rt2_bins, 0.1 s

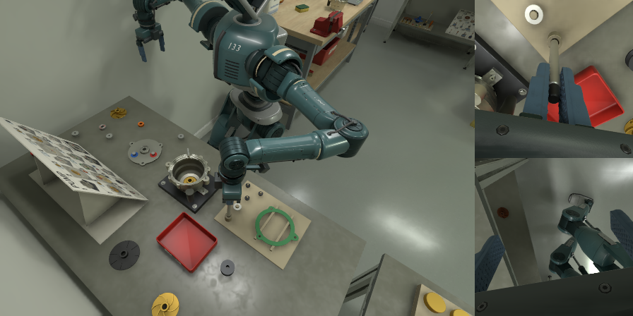R 267 -375 181, 0 0 -100, -91 -42 0, 110. L 378 435 142, 0 -1 -100, 55 84 -1, 11. Base. Camera 598 726 777, -40 -49 -77, -82 57 6

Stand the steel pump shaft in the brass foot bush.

0 128 128 128 128 128 128 0 129 120 145 128 128 120 254 128 128 128
